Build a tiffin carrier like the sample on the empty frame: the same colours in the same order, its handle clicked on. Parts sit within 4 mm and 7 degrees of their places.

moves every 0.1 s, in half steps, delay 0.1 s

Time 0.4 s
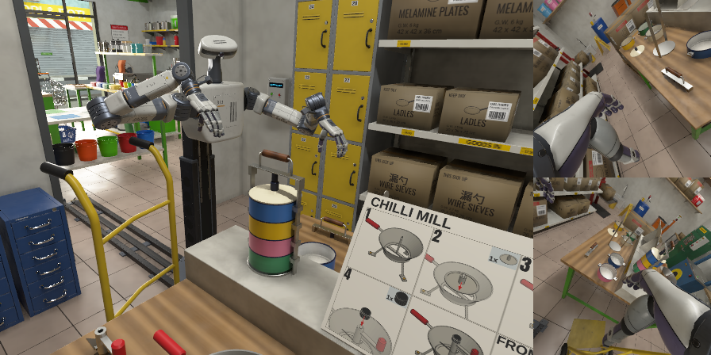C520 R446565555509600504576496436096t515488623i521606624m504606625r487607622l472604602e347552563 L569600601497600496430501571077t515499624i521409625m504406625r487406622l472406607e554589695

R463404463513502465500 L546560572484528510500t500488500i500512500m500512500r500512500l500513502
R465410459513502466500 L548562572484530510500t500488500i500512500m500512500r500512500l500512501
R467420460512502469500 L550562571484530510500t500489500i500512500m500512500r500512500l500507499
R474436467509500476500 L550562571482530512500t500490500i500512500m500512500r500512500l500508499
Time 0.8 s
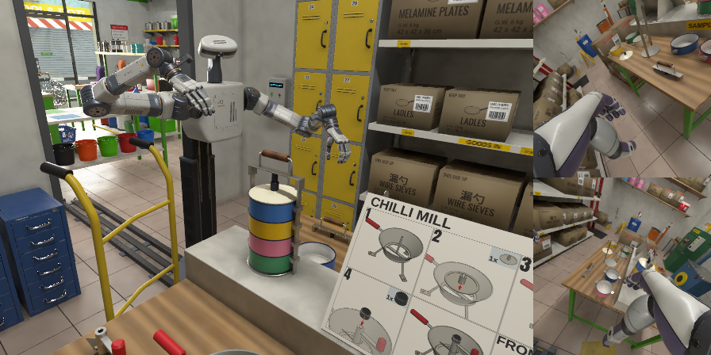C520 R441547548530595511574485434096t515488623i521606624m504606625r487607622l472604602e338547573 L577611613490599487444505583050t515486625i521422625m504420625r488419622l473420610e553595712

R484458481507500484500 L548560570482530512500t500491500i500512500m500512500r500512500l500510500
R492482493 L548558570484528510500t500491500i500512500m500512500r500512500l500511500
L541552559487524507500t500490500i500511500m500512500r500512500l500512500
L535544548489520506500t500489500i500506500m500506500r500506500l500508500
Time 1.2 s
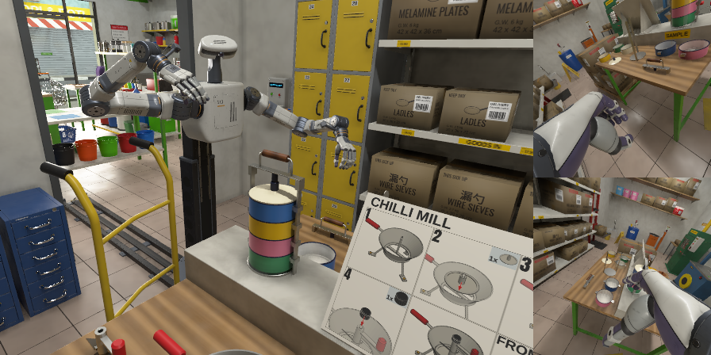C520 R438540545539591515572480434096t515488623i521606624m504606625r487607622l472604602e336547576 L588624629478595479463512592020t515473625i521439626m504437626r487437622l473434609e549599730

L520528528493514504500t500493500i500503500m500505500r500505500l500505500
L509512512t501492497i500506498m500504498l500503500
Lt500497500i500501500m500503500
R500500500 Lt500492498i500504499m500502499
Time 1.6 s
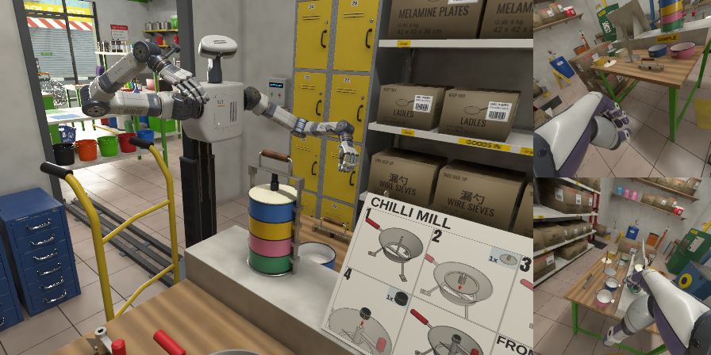C520 R438540545539591515572480433096t515488623i521606624m504606625r487607622l472604602e336547576 L590628632475594477468515594005t516464623i521445625m504443625r487441622l473440609e548600731

Lt501486495i499507497m500503498
L500500500t499501500i500498500m500499500
L507498505t499506502i500496501
L522498516498498498500m500498502
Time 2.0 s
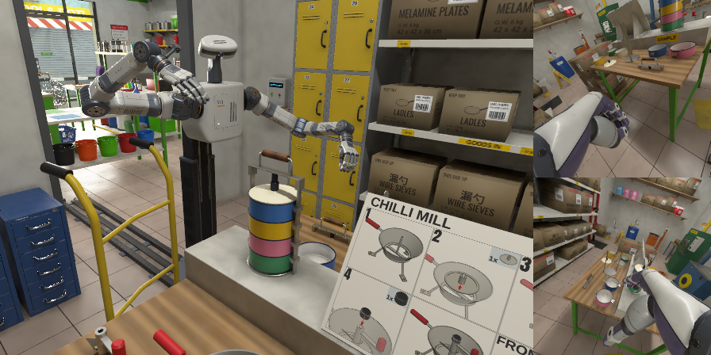C520 R438540545539591515572480433096t515488623i521606624m504606625r487607622l472604602e336547576 L591628633475594477468514594002t515461623i521444625m504443625r487442622l473440609e548600731

L542496532497496495500
L562498552496494491500e495502513
L579496571496492489500e492508512
L591500591495490487500e491508514
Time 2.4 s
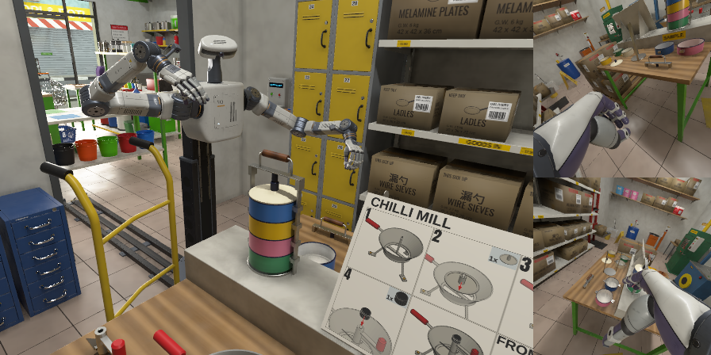C520 R438540545539591515572480433096t515488623i521606624m504606625r487607622l472604602e336547576 L603627642481594473465519592006t515464624i521443625m504442626r487442622l473440609e548600733

L597502610495490485500e491506516
L597506630494488483500e490506521
L588514645494488483500e489506523
L579520659492488483500e487506525
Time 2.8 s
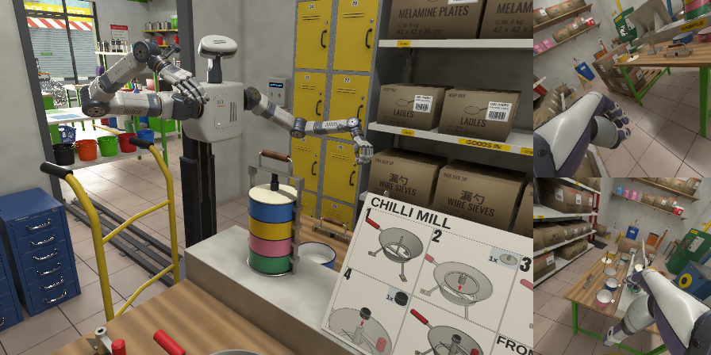C520 R438540545539591515572480433096t515488623i521606624m504606625r487607622l472604602e336547576 L623628667494595468461527588006t515464624i521443625m504442626r487442622l473440609e545601737

L564528664492488483500e487506523
Re501504496 L547536664492488483500e485506526
L530542661492488483500e485506526
L515544648493490485500e485504524
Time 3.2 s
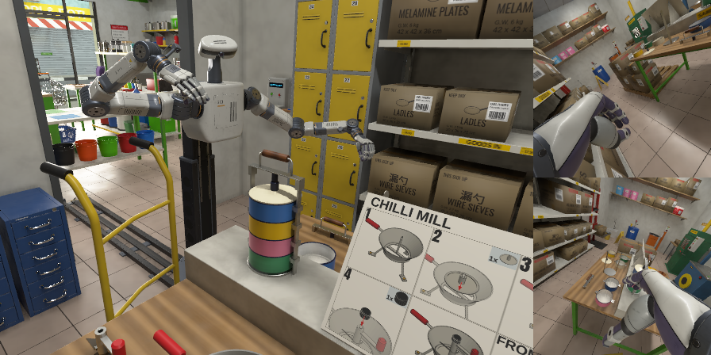C520 R438540545539591515572480433096t515488623i521606624m504606625r487607622l472604602e336547576 L634634697506592462458537583006t515464624i521443625m504442626r487442622l473440609e543602741

L503544636493490485500e487504523
L494542616493490485500e486504521
L488540597493492487500e488504519
L486534577494494489500e489500517
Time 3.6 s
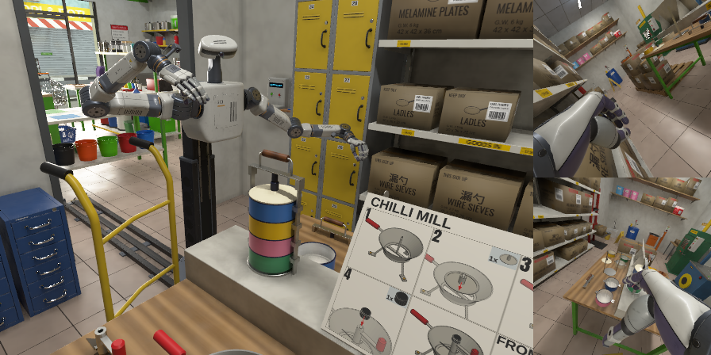C520 R438540545539591515572480433096t515488623i521606624m504606625r487607622l472604602e336548575 L634643725520588457457547577006t515464624i521443625m504442626r487442622l473440609e540603746

L486528560496494491500e491502514
L488520541496496493500
L491514524
L496506511500498498500
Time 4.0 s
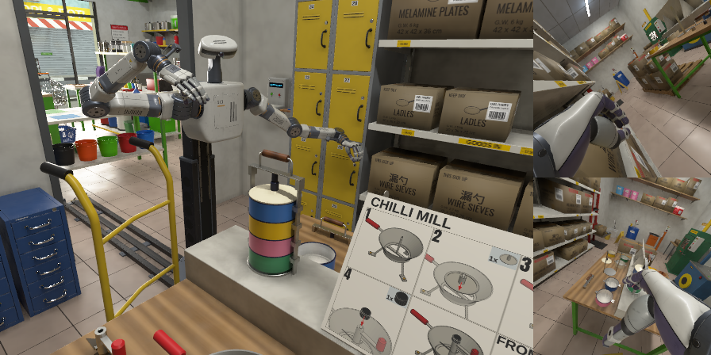C520 R438540545539591515572480433096t515488623i521606624m504606625r487607622l472604602e336548575 L632648735526585455457552574006t515464624i521443625m504442626r487442622l473440609e539603749

hold
hold
hold
hold
B501500497
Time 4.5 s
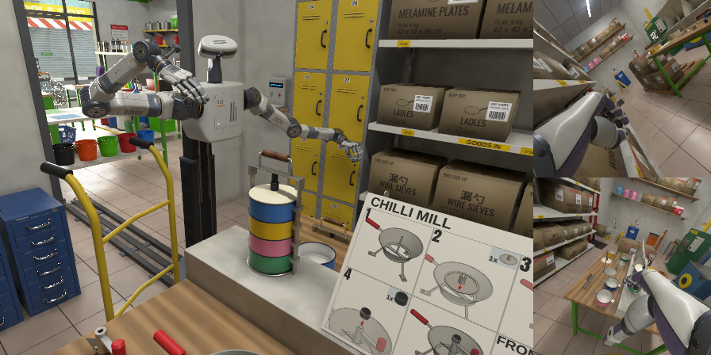C520 R438540545539591515572480433096t515488623i521606624m504606625r487607622l472604602e336548575 L632648735527585455457552573006t515464624i521443625m504442626r487442622l473440609e538604749

B503500490
B505500480
B507500471
B509500463
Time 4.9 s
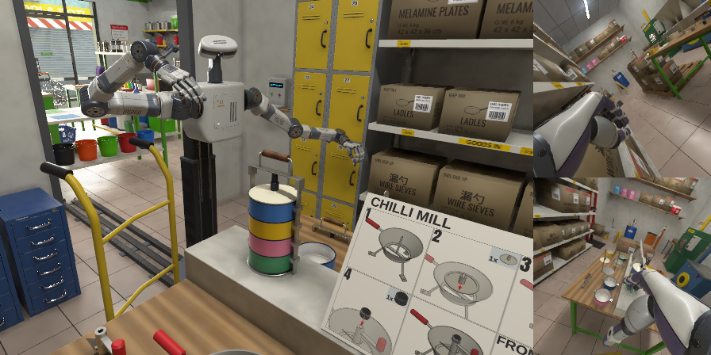C520 R434540544539591513569480431096t515488623i521606624m504606625r487607622l472604602e332548579 L635648726525585454460552575006t515464624i521443625m504442626r487442622l473440609e543604742

B511501455
B513501448
B515501442
B517503436
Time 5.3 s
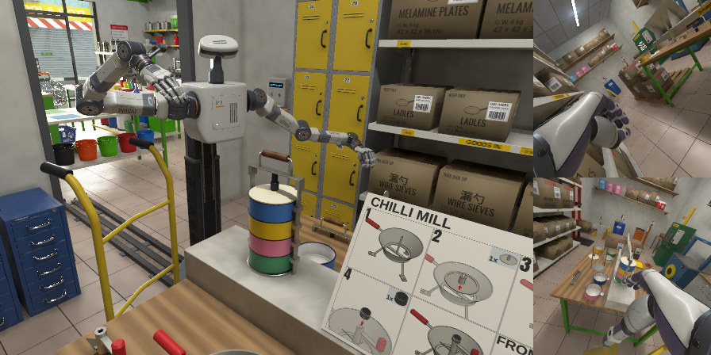C520 R421540541541591508560480423096t515488623i521606624m504606625r487607622l472604602e325548588 L643648698519585451469552579006t515464624i521443625m504442626r487442622l473440609e552604726

B519504430
B521505425
B521507422
B521508421
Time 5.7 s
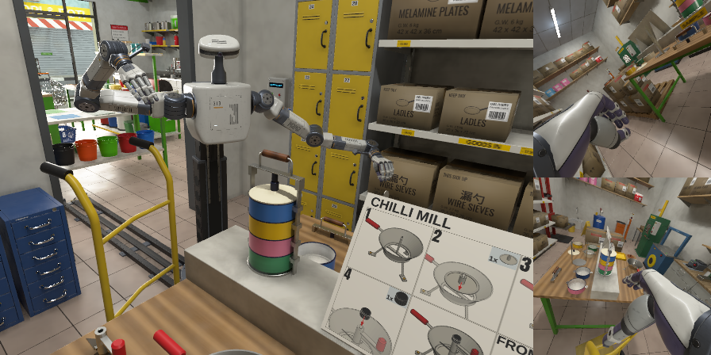C520 R396540541541591499540480411096t515488623i521606624m504606625r487607622l472604602e313548612 L649648641507585448489552585006t515464624i521443625m504442626r487442622l473440609e569604686

B521509418
B520511419
B520512419
B519513421
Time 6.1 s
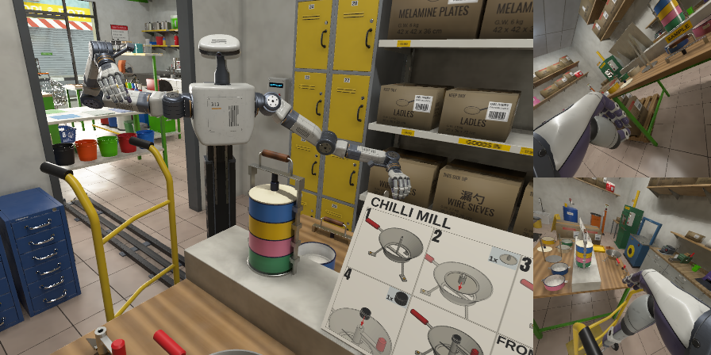C520 R373540549540591488517480403096t515488623i521606624m504606625r487607622l472604602e311548638 L643648583494585448510552585006t515464624i521443625m504442626r487442622l473440609e577604646

B517514423
B515513425
B513513429
B511513436
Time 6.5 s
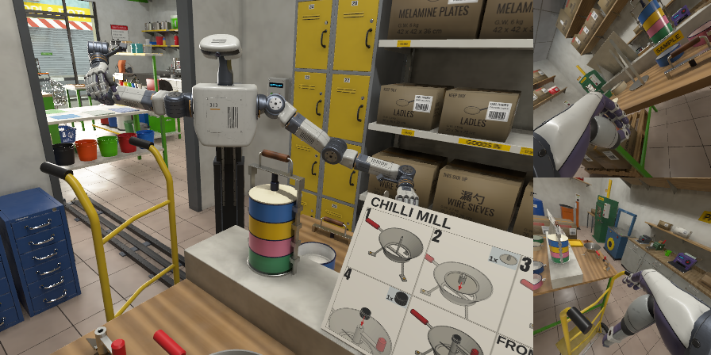C520 R356540563536591480494480402096t515488623i521606624m504606625r487607622l472604602e315548664 L626648534482585451529552580006t515464624i521443625m504442626r487442622l473440609e576604612

B510512442
B508511448
B506509455
B505508463
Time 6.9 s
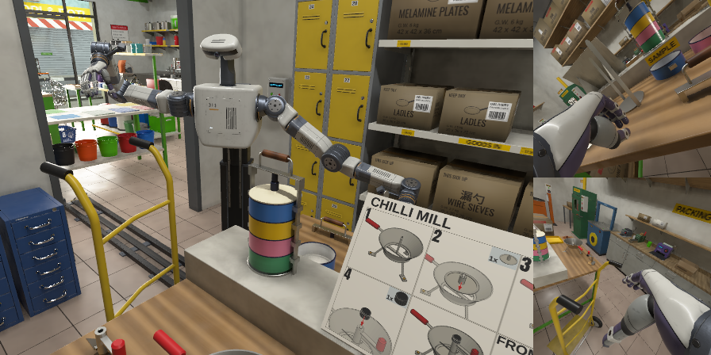C520 R346540577532591474478480404096t515488623i521606624m504606625r487607622l472604602e323548682 L607648502474585455542552574006t515464624i521443625m504442626r487442622l473440609e572604589

B503506472
B502504480
B501502489
hold
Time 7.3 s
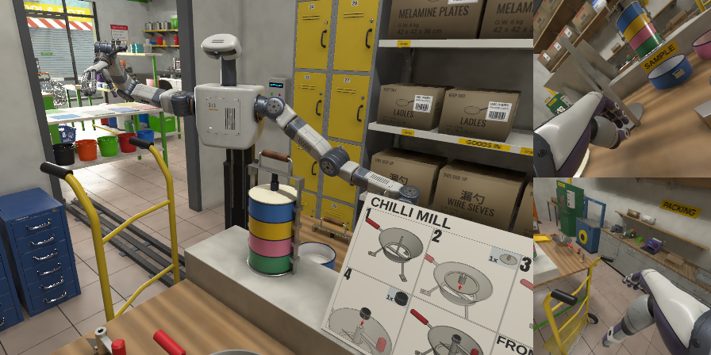C520 R342540584530591471470480407096t515488623i521606624m504606625r487607622l472604602e327548689 L597648490471585457548552571006t515464624i521443625m504442626r487442622l473440609e569604580

hold
hold
hold
hold
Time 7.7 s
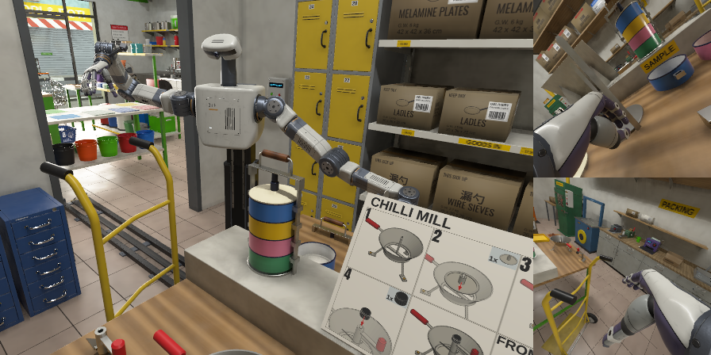C520 R342540584530591471470480407096t515488623i521606624m504606625r487607622l472604602e326548689 L597648489471585457548552570006t515464624i521443625m504442626r487442622l473440609e569604580

L510492510500498500500
L520486518
L520494516500498500500
L510508508
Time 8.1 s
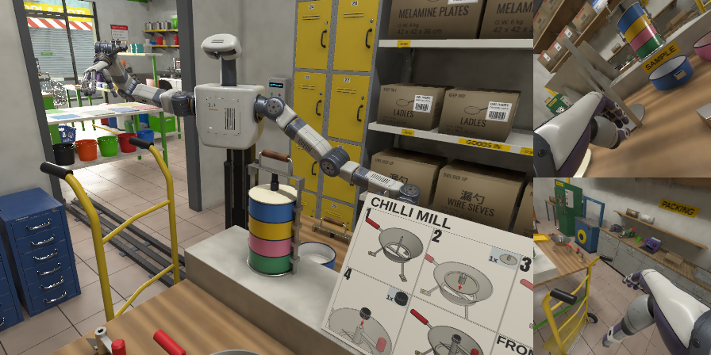C520 R342540584530591471470480407096t515488623i521606624m504606625r487607622l472604602e326548689 L600646492471585456547552571006t515464624i521443625m504442626r487442622l473440609e571604582

L503512503
hold
hold
L500500500
hold
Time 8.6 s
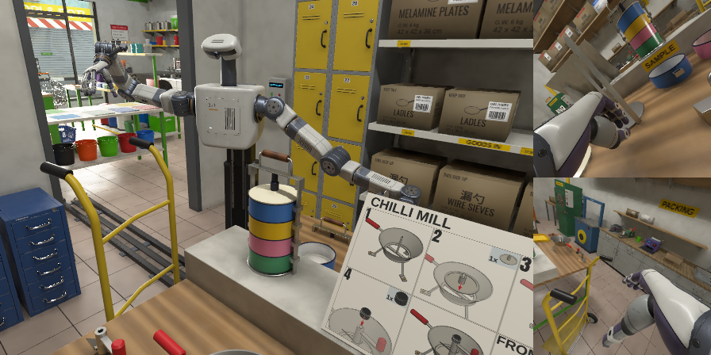C520 R342540584530591471470480407096t515488623i521606624m504606625r487607622l472604602e327548689 L600648492471585456547552571006t515464624i521443625m504442626r487442622l473440609e571603582

hold
L490516490
L480528482
L472530482
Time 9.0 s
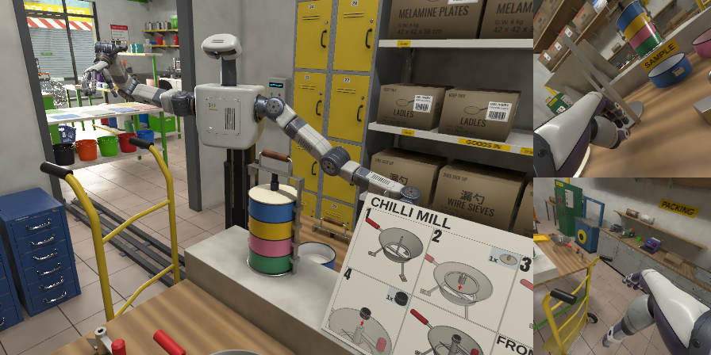C520 R342540584530591471470480407096t515488623i521606624m504606625r487607622l472604602e326548689 L598650490471585457547552571006t515464624i521443625m504442626r487442622l473440609e570603580

L474522485
L474512491
L472504496
L471500496
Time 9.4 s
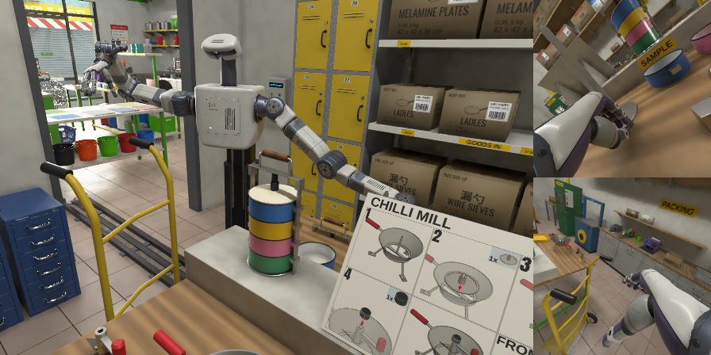C520 R342540584530591471470480407096t515488623i521606624m504606625r487607622l472604602e327548689 L593653488471585457547552571006t515464624i521443625m504443626r487442622l473440609e567606580

L466500493
L459500490
L456500487
L453500483
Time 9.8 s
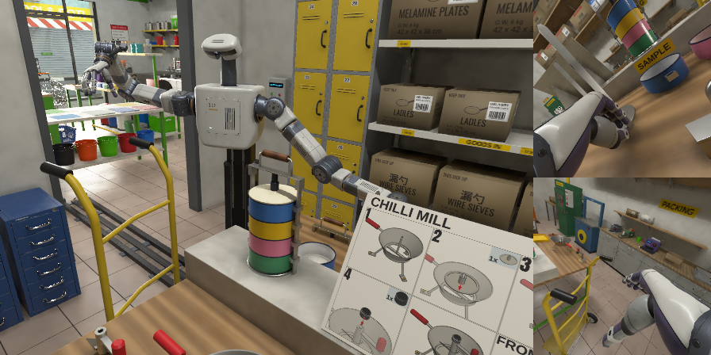C520 R342540584530591471470480407096t515488623i521606624m504606625r487607622l472604602e326548689 L585653487471585457547552571005t515464624i521444625m504443625r487442622l473440609e563614585

L457500481
L457500479i500498501
L458500476m500500499
L460500474
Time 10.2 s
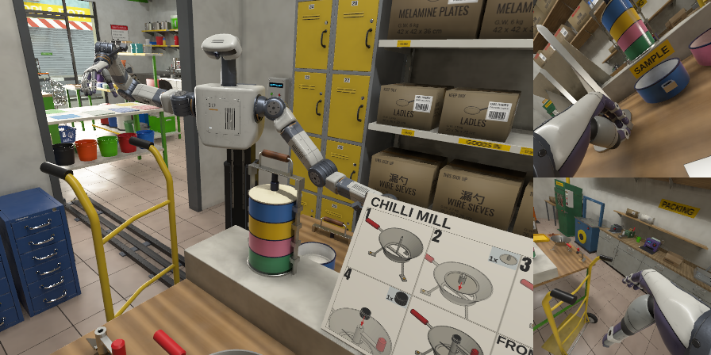C520 R342540584530591471470480407096t515488623i521606624m504606625r487607622l472604602e326548689 L576653482471585457547552571006t515464624i521443625m504443625r487442622l473440609e559618585

L461500472
L463500469m500499500
L465500469m500499501
L464500465
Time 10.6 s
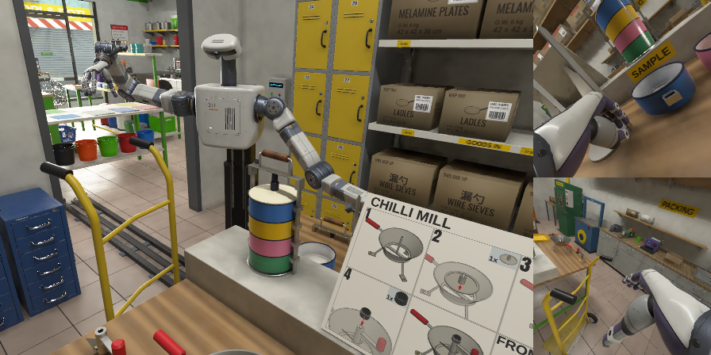C520 R342540584530591471470480407096t515488623i521606624m504606625r487607622l472604602e326548689 L569653477471585457547552571006t515464624i521443626m504443624r487442622l473440609e556619583

L468500464
L472500463
L471500461
L471500461
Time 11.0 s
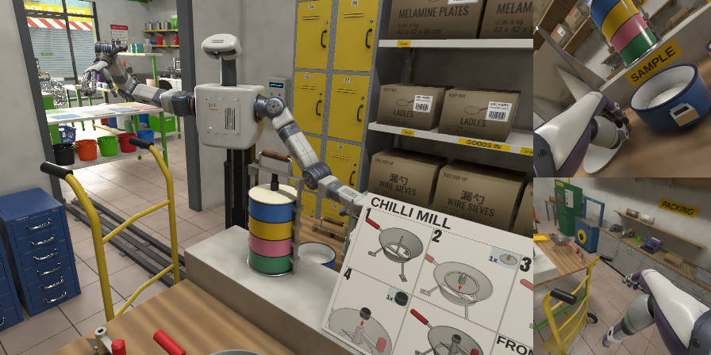C520 R342540584530591471470480407096t515488623i521606624m504606625r487607622l472604602e326548689 L562653469471585457547552571006t515464624i521443626m504442625r487442622l473440609e552617576

L473500461
L475500460
L475500458
L475500458i500499500
